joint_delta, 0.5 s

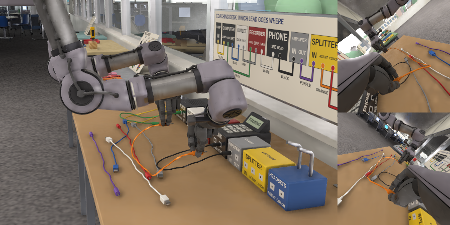R joints 12 7 89 58 -105 -89, 415 -166 910, -3 22 -98, -18 96 22, 7, tips 15 37 124, 21 59 125, 5 58 125, -12 43 55, -28 40 50. L joints -5 -1 108 49 -93 -76, 363 116 909, 3 -22 -98, -11 97 -22, 7, tips 15 -36 124, 21 -58 125, 5 -57 125, -12 -43 56, -28 -40 51. Torso joints 603. Base. Camera 205 -1190 1291, 13 96 -26, 99 -13 0

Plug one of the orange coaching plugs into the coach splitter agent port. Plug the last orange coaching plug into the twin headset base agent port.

R499500501500500500493t502521492i499490496m500490495r500500500l500500500 L500500500501498499493t503479491i499512495m500510495r500500500l500501500 B585413494
